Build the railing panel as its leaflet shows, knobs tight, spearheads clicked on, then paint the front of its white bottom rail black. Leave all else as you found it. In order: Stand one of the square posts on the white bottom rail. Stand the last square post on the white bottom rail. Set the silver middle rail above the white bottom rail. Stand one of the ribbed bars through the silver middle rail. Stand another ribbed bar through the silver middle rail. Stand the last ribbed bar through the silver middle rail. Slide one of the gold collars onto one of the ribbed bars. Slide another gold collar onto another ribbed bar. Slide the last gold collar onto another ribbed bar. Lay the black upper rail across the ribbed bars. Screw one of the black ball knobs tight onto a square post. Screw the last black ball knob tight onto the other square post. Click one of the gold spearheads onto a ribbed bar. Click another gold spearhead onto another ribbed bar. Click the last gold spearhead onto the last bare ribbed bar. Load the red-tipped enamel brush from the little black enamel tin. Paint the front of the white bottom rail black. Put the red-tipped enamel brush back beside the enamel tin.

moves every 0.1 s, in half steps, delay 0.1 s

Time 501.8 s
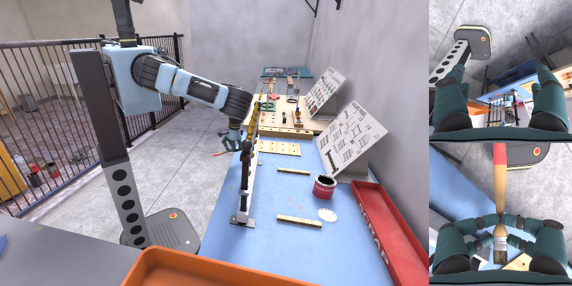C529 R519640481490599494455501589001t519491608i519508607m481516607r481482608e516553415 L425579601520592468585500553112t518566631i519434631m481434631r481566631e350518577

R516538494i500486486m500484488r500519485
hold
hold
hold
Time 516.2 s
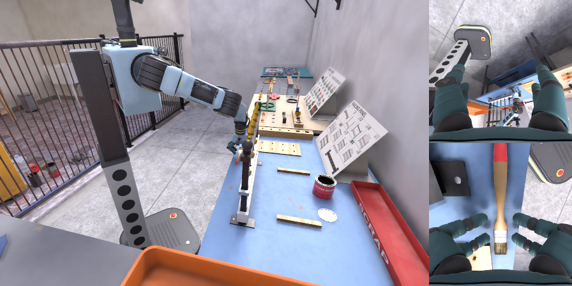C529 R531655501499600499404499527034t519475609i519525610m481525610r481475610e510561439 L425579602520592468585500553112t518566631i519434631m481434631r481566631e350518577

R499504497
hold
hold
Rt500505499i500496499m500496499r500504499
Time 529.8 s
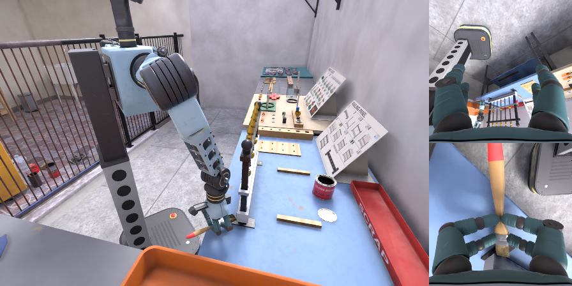C529 R496649374498600499455500589001t518491608i519508608m481517608r481486608e476523358 L425579601520592468585500553112t518566631i519434631m481434631r481566631e351518577

R473500500
R479500501t500512487i500488491m500485491
hold
hold
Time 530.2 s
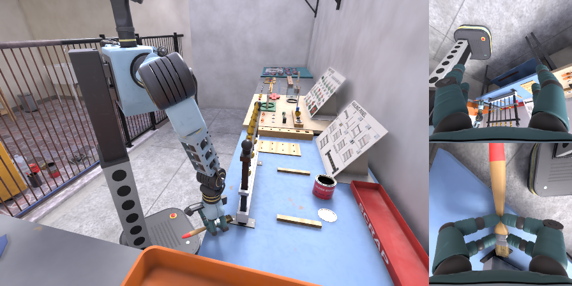C529 R493649374498600499455500589001t518492608i519508608m481517608r481486608e476522358 L425579601520592468585500553112t518566631i519434631m481434631r481566631e351518577

hold
hold
hold
hold
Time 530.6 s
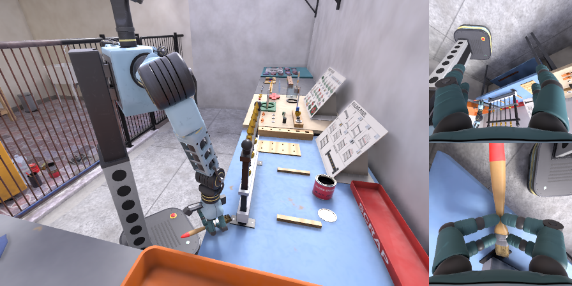C529 R493649374497600499455500590001t518492608i519508608m481517608r481486608e475522358 L425579601520592468585500553112t518566631i519434631m481434631r481566631e351518577

hold
hold
R495500482
R495500464501502498500
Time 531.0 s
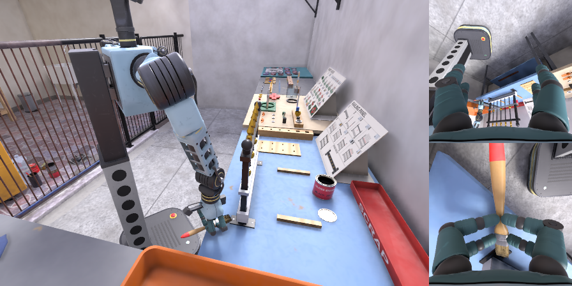C529 R492649374497600499455500590001t518492608i519508608m481517608r481486608e475522358 L425579601520592468585500553112t518566631i519434631m481434631r481566631e351518577

R499500446503502495500
R510500438503502493500
R532502442503502493500e504496502
R549502453502502492500e512506503
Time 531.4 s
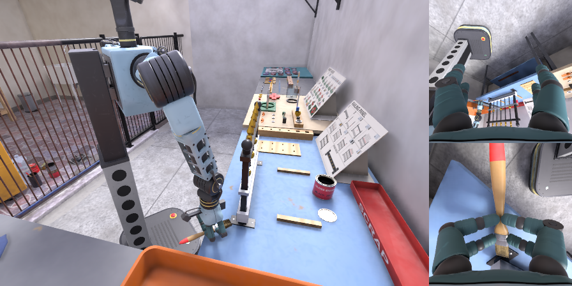C529 R492649368499600500456500590001t518492608i519508608m481517608r481486608e475521358 L425579601520592468585500553112t518566631i519434631m481434631r481566631e351518577

R565502467502504492500e510510503
R570502474502504492500
R574504480503502493500
R572506484503502493500
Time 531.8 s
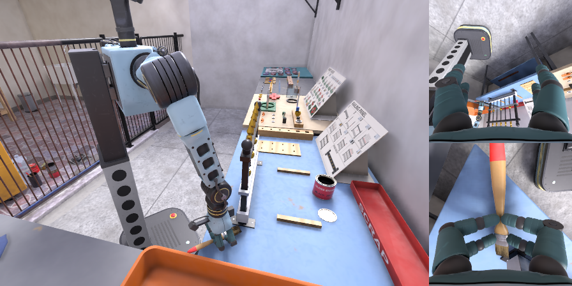C529 R501650361503600501458500591001t518492608i519508608m481517607r481486608e477522358 L425579601520592468585500553112t518566631i519434631m481434631r481566631e351518577

R560514486
R543524489
R524528492500502496500
R512526494
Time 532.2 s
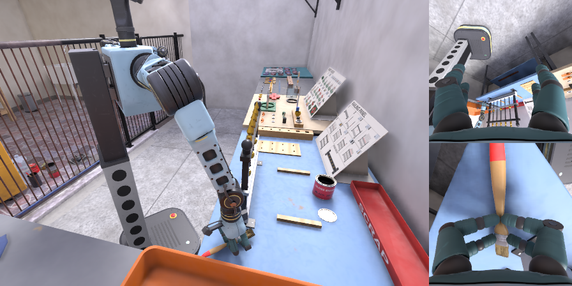C529 R511652359505600503458499591001t518492608i519508608m481517607r481486608e479526359 L425579601520592468585500553112t518566631i519434631m481434631r481566631e351518577

R504518497499500497500
hold
hold
hold
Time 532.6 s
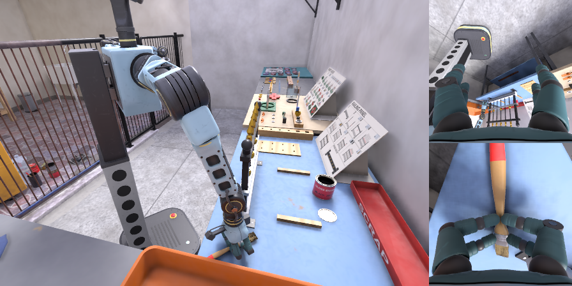C529 R512655359507600503459500591001t518492608i519508608m481517607r481486608e482529360 L425579601520592468585500553112t518566631i519434631m481434631r481566631e351518577

hold
Rt500509490i500490493m500489494r500513488
Rt500503497i500497498m500496498r500505496
Rt500499500i500501500m500501500r500499500
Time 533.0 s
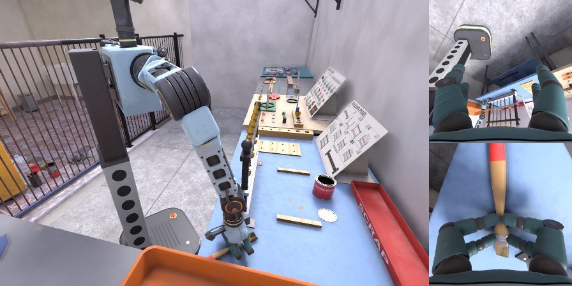C529 R512655359507600503459500591001t518492608i519508608m481517607r481486608e482529360 L425579601520592468585500553112t518566631i519434631m481434631r481566631e351518577

Rt500496500i500503500m500504500r500497500
Rt500495500i500505500m500505500r500495500
Rt500485502i500517501m500511505r500488503
Ri500514501m500507504r500491502
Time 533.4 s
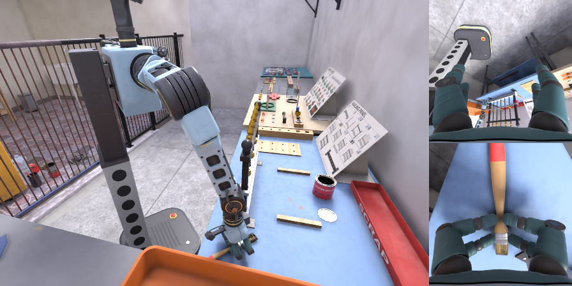C529 R512655359507600503459500591007t518488607i519511608m481520607r481483608e482529360 L425579601520592468585500553112t518566631i519434631m481434631r481566631e351518577

Rm500503502r500495501
Rm500499499
hold
R500498500
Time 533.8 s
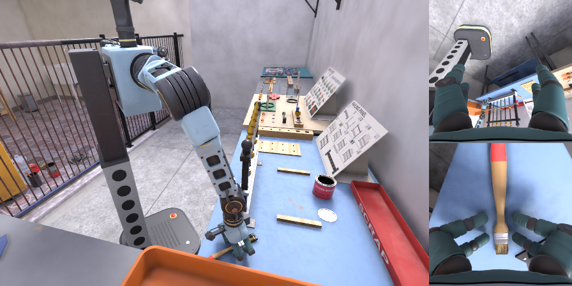C529 R512655359507600503459500591032t518476609i519524609m481526611r481475610e482529360 L425579601520592468585500553112t518566631i519434631m481434631r481566631e351518577

R500488500
R498476499
R497460501498498504500
R499452502497496507500
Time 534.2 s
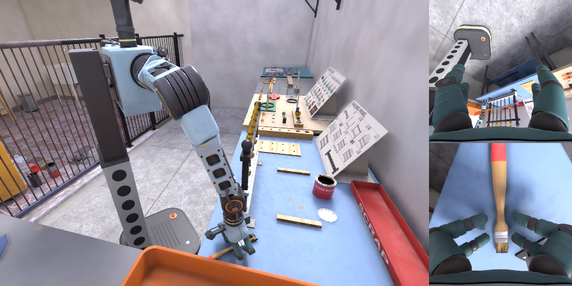C529 R512654359507600503459500591033t518475609i519525609m481525610r481475610e481528360 L425579601520593468585500553112t518566631i519434631m481434631r481566631e351518577

R499452502495494511500
R500460500495494511500
R500472500
hold
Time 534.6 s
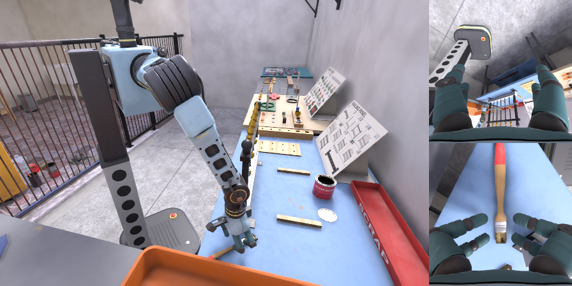C529 R512647359502600500456501590033t518475609i519525609m481525610r481475610e478523358 L425579601520592468585500553112t518566631i519434631m481434631r481566631e351518577

hold
R500498500
hold
hold
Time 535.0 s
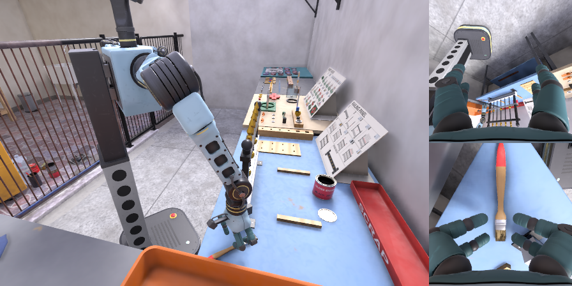C529 R512645359501600500455501590033t518475609i519525609m481525610r481475610e477522358 L425579601520592468585500553112t518566631i519434631m481434631r481566631e351518577

hold
R500518500
R500536500501500503500
R500550500501502503500
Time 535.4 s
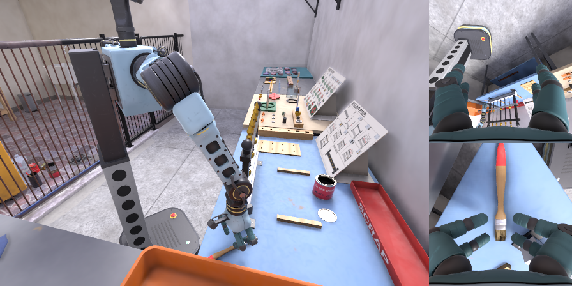C529 R512645359501600500456500590033t518475609i519525609m481525610r481475610e477523358 L425579601520592468585500553112t518566631i519434631m481434631r481566631e351518577

R500554500
R500548500
R498540499
R498526499
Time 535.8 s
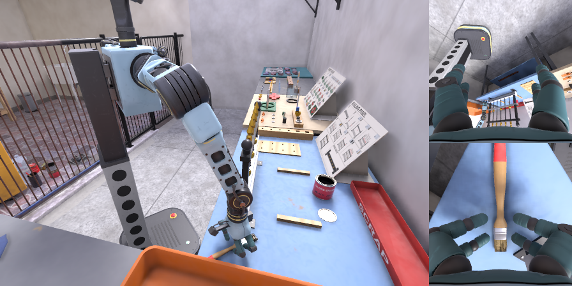C529 R513653359499600501456499590033t518475609i519525609m481525610r481475610e482528360 L425579601520592468585500553112t518566631i519434631m481434631r481566631e351518577

hold
hold
hold
hold
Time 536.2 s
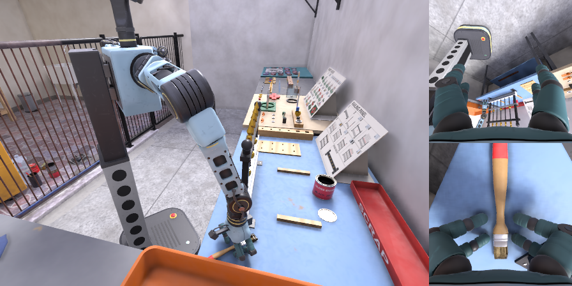C529 R513656359500600500456500590033t518475609i519525609m481525610r481475609e484531361 L425579601520592468585500553112t518566631i519434631m481434631r481566631e351518577

hold
Rm500501500
hold
hold
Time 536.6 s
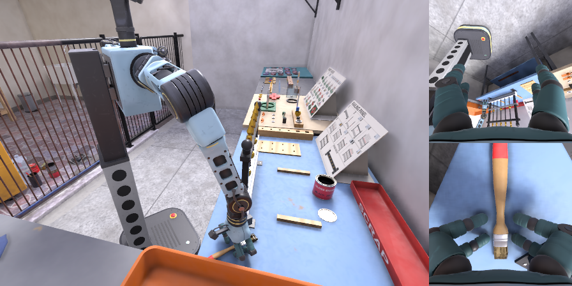C529 R513656359500600500456500590033t518475609i519525609m481525609r481475609e484531361 L425579601520592468585500553112t518566631i519434631m481434631r481566631e351518577

R498500499t500499500
Rt500499501
hold
Rr500499501
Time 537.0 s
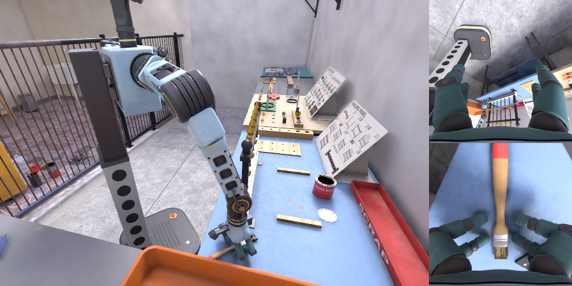C529 R513656359500600500456500590034t518475609i519525609m481525609r481475609e484531361 L425579601520592468585500553112t518566631i519434631m481434631r481566631e351518577

hold
hold
Rt500504500i500495500m500495500r500504500
hold
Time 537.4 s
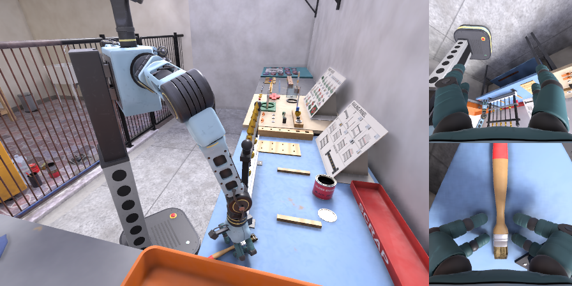C529 R513656359500600500456500590034t518475610i519525609m481525609r481475610e484531361 L425579601520592468585500553112t518566631i519434631m481434631r481566631e351518577

Rt500504500i500495500r500504500
Rt500505500i500495500m500495500r500505500
Rt500505500i500495500m500495500r500505500
Rt500505500i500495500m500495500r500505500
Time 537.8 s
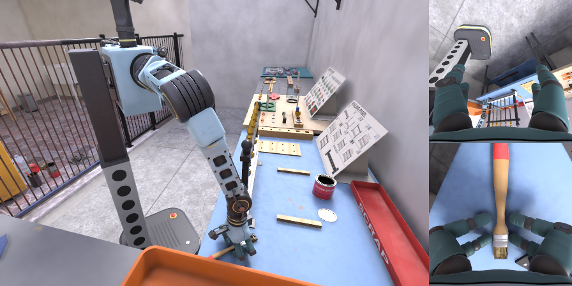C529 R513656359500600500456500590023t518480609i519519609m481520609r481479609e484531361 L425579601520592468585500553112t518566631i519434631m481434631r481566631e351518577

Rt500505500i500495500m500500499r500500499
Rt500505500i500495500r500500499
Rt500505500i500495500
Rt500505500i500495500
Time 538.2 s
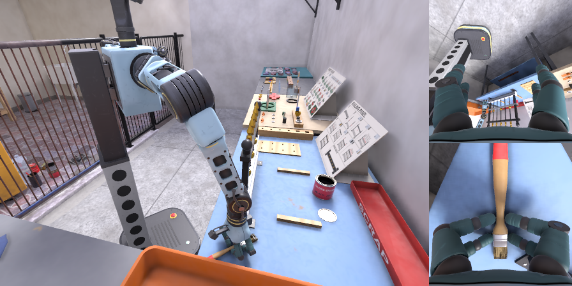C529 R512656359500600500456500590011t518487609i519513609m481519609r481480609e484531361 L425579601520592468585500553112t518566631i519434631m481434631r481566631e351518577

Rt500505500i500497500
Rt500504497i500493495m500492496r500508496
Rt500508492i500486488m500484489r500516489
R500498500t500511488i500482482m500480484r500520484
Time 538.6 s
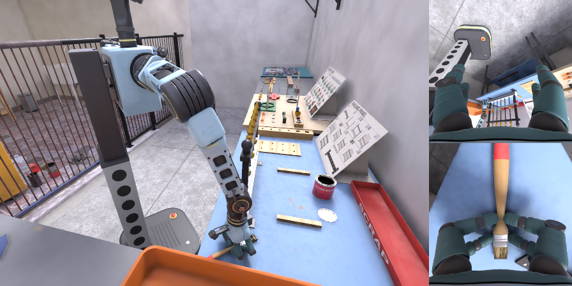C529 R513656359499600500456500590005t518490610i519511610m481519609r481481609e484531361 L425579601520592468585500553112t518566631i519434631m481434631r481566631e351518577

R500490500t500510490i500483484m500481485r500519485
R500484500t500509493i500485487
R498480499r500518486
R498474499
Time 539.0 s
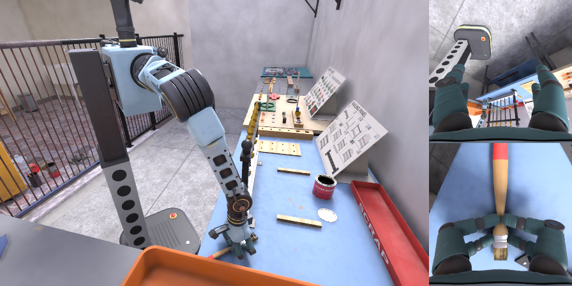C529 R513656359499600500456500590001t518492607i519509607m481517608r481483608e484530361 L425579601520592468585500553112t518566631i519434631m481434631r481566631e351518577

R498466499
R498460499
R498458499
R497466501
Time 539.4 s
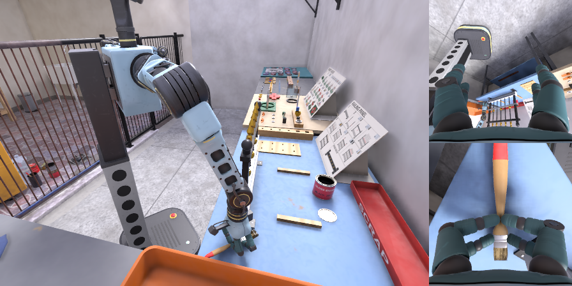C529 R513651359500600500456500590001t518492607i519509607m481517608r481483608e481526359 L425579601520593468585500553112t518566631i519434631m481434631r481566631e351518577

hold
hold
hold
R500498500
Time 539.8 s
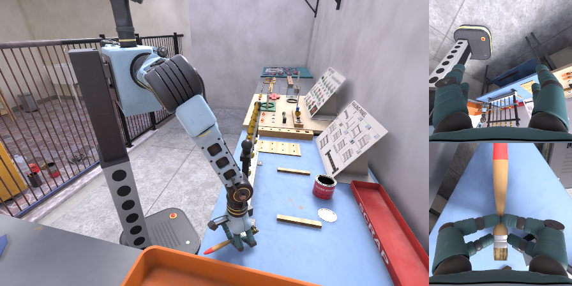C529 R512647359499600500456500590001t518492607i519509607m481517608r481483608e478524359 L425579601520592468585500553112t518566631i519434631m481434631r481566631e351518577

hold
hold
R482498505
R465498508
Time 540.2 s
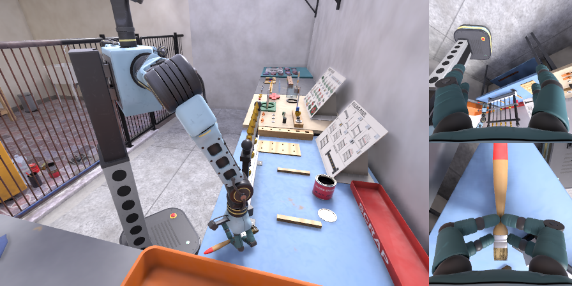C529 R513647359499600500456500590001t518492607i519509607m481517608r481483608e478523359 L425579601520592468585500553112t518566631i519434631m481434631r481566631e351518577

R440498514
R425498517499500502500
R414498521t500509494i500485488r500518485
R408498525e482480496
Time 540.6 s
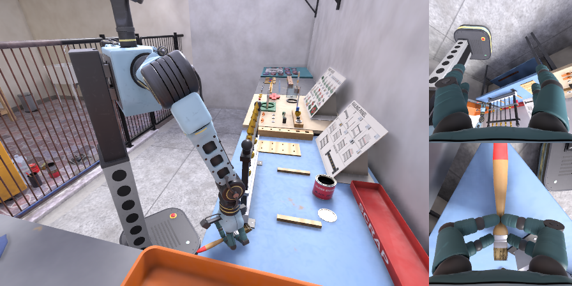C529 R506646360499600500456500590001t518492607i519509607m481517608r481483608e477521358 L425579601520593468585500553112t518566631i519434631m481434631r481566631e351518577

R407498527e474480494
R413498534
R431498547501500503500
R456498563
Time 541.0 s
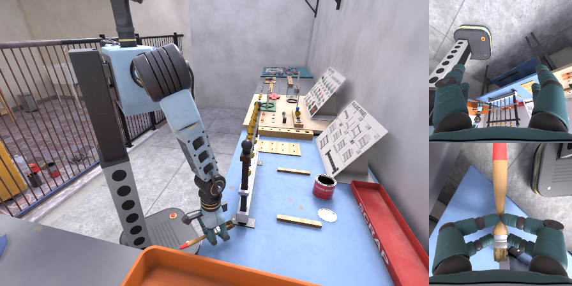C529 R492646364499600499456500590001t519491608i519508608m481517608r481483608e473518357 L425579601520592468585500553112t518566631i519434631m481434631r481566631e351518577

R483498576499498502500
R506500585
R519500589
R526500590499500502500
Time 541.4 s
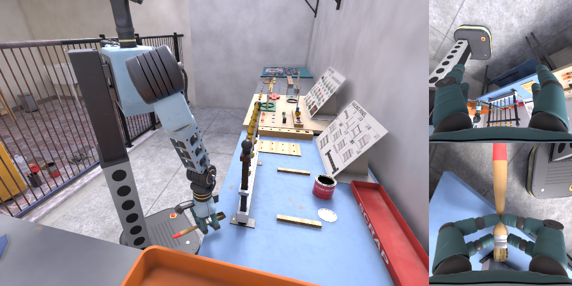C529 R487646375498600499456500590001t519491608i519508608m481517608r481483608e471519357 L425579601520592468585500553112t518566631i519434631m481434631r481566631e351518577

R529498583
R532498573
R534498558
R535500543
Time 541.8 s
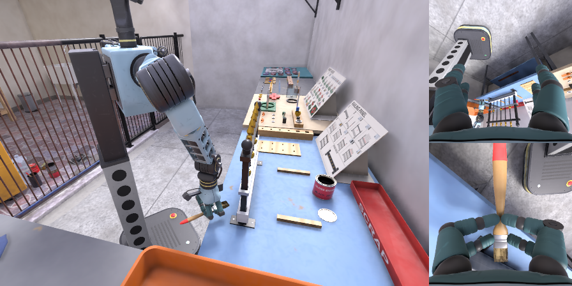C529 R491646388497600498456500590001t519491608i519508608m481517608r481483608e475524357 L425579601520592468585500553112t518566631i519434631m481434631r481566631e351518577

R535500532
R533500524
R524498516
hold
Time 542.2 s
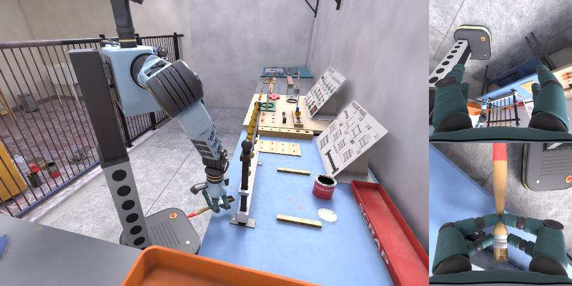C529 R497646394497600498456500590001t519491608i519508608m481517608r481483608e479527359 L425579601520592468585500553112t518566631i519434631m481434631r481566631e351518577

hold
hold
R501500498
hold
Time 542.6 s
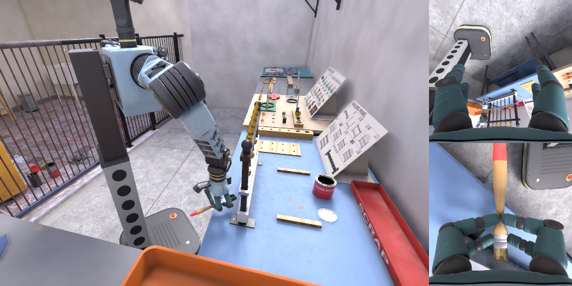C529 R498646395497600498456500590001t519491608i519508608m481517608r481483608e480527359 L425579601520592468585500553112t518566631i519434631m481434631r481566631e351518577

hold
hold
hold
R507500495498500504500
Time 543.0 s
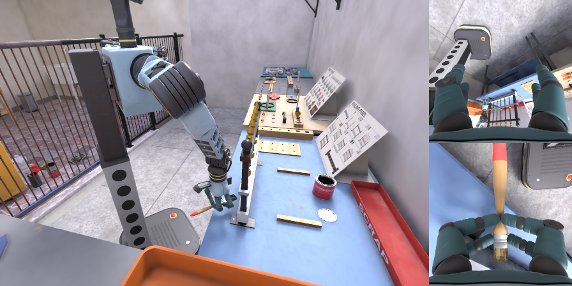C529 R499646395497600499456500590001t519491608i519508608m481517608r481483608e480527359 L425579601520592468585500553112t518566631i519434631m481434631r481566631e351518577

R515500492497498507500
R520500492
R519500493497500505500
R513500495
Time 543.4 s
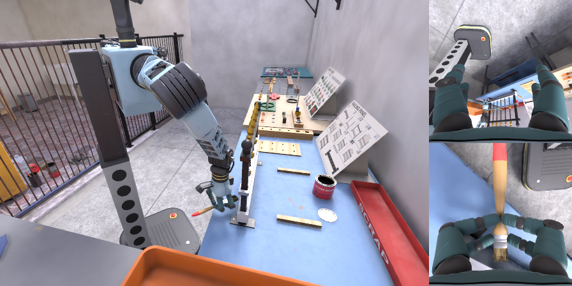C529 R500646394495600497455500589001t519491608i519508608m481517608r481483608e481528359 L425579601520592468585500553112t518566631i519434631m481434631r481566631e351518577

hold
R503498490
R500498482
R496500471
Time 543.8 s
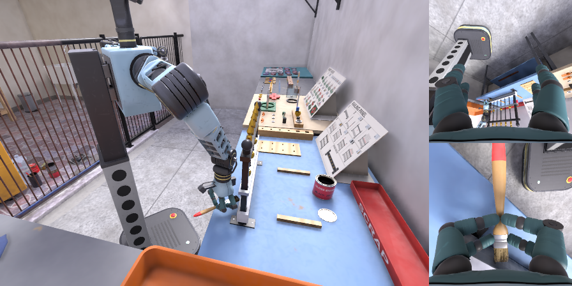C529 R501646394493600497455500589001t519491608i519508608m481517608r481483608e481528360 L425579601520592468585500553112t518566631i519434631m481434631r481566631e351518577

R494500466
R492500461
R489500457
R490500455e479490492
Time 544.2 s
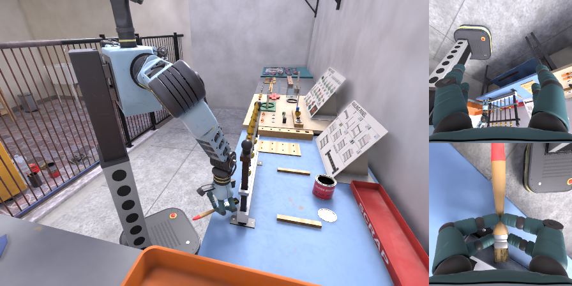C529 R501646390493600497455500589001t519491608i519508608m481518608r481483608e480526359 L425579601520592468585500553112t518566631i519434631m481434631r481566631e351518577

R489500453e477490491
R491500454
R490500455
R490500460
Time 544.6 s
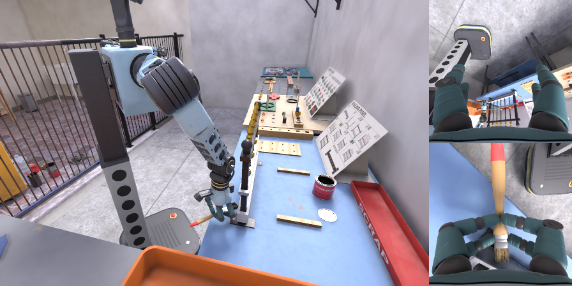C529 R499646383493600497455500589001t519491608i519508608m481518608r481483608e477525358 L425579601520592468585500553112t518566631i519434631m481434631r481566631e351518577

R492500465
R496500476
R496500485
R490500493
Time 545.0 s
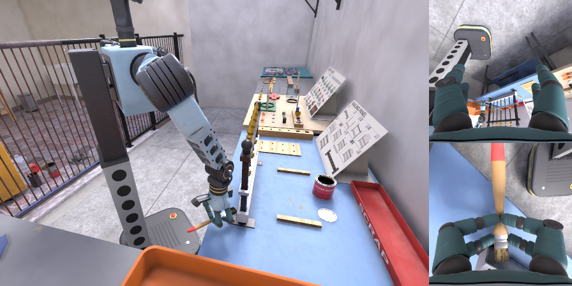C529 R497646378493600497455500589001t519491608i519508608m481518608r481483608e475523357 L425579601520592468585500553112t518566631i519434631m481434631r481566631e351518577

R482500496
R476500500
R473500500
Rt500509493i500485486m500481484
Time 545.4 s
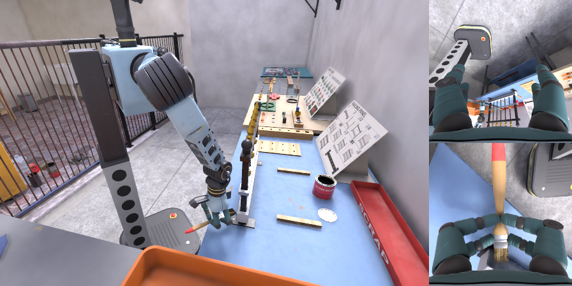C529 R495646377493600497455500590001t519491608i519508608m481517608r481483608e474522357 L425579601520592468585500553112t518566631i519434631m481434631r481566631e351518577

hold
hold
hold
hold
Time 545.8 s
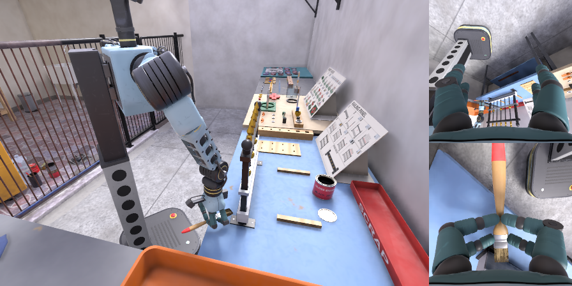C529 R493646377493600497455500590001t519491608i519508608m481517608r481483608e473522357 L425579601520592468585500553112t518566631i519434631m481434631r481566631e351518577

R493488488
R488472474500498500500
R486452456500496500500
R488434441500492500500
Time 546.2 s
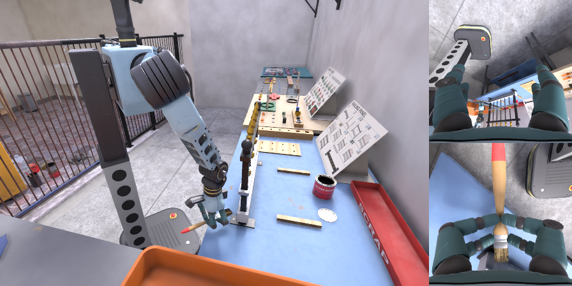C529 R493645376493600497455500590001t519491608i519508608m481517608r481483608e472520356 L425579601520592468585500553112t518566631i519434631m481434631r481566631e351518577

R504420427501486498500e437434501
R521410419501478498500e436438505
R538406416501472498500e435446506
R547406416501468498500
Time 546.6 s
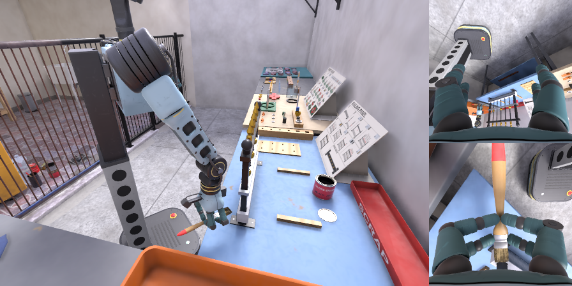C529 R492633366494600496450500587001t519491608i519508608m481517608r481483608e463511356 L425579601520592468585500553112t518566631i519434631m481434631r481566631e351518577

R562410421502466496500
R577416426502466496500
R597432440504464497500
R612446452504464497500
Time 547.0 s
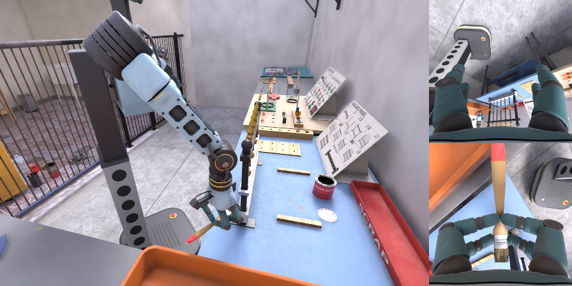C529 R501619354496600496436500577001t519491608i519508608m481517608r481483608e455506357 L425579601520592468585500553112t518566631i519434631m481434631r481566631e351518577

R625462467504466497500
R631472476502468496500
R636478490501468498500
R634482502501466498500
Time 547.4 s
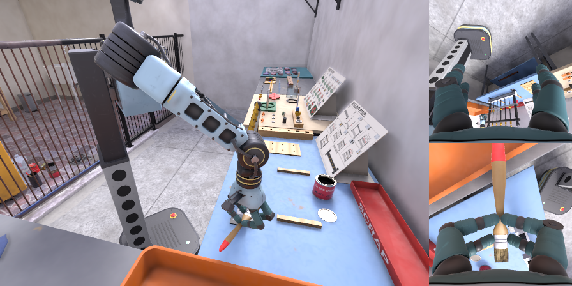C529 R517613347497600498424499565001t519491608i519508608m481517608r481483608e461511356 L425579601520592468585500553112t518566631i519434631m481434631r481566631e351518577

R627486526502466496500
R615488546502466496500
R599492572500466496500
R584494589502468496500
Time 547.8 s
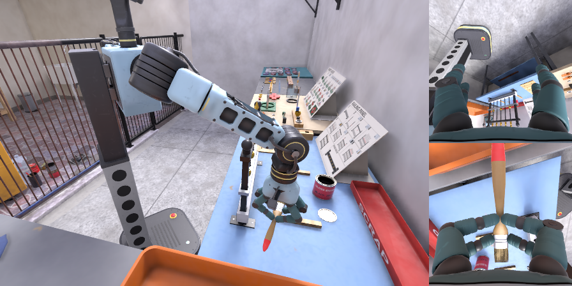C529 R539610349498600499412499548001t519491608i519508608m481517608r481483608e473519357 L425579601520593468585500553112t518566631i519434631m481434631r481566631e351518577

R569496597502470496500
R560498597502472496500
R547498582501478498500
R536498564501482498500
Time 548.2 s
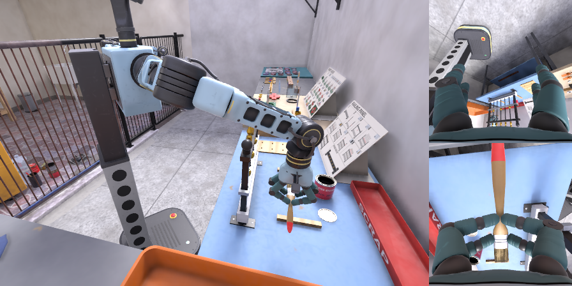C529 R552609363499600500406500533001t519491608i519508608m481517608r481483608e482524360 L425579601520593468585500553112t518566631i519434631m481434631r481566631e351518577

R521498539
hold
Ri500485485r500517487
hold
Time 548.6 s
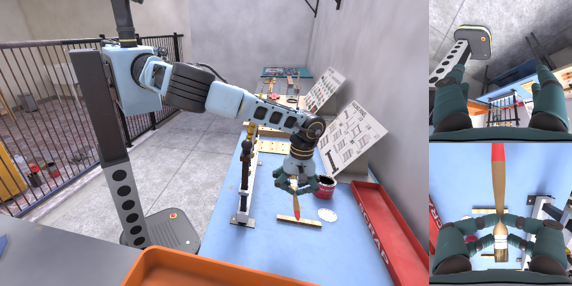C529 R557609371500600500403500526001t519491608i519508608m481517608r481483608e486527362 L425579601520593468585500553112t518566631i519434631m481434631r481566631e351518577

hold
B500499500
B504494500
B511484500
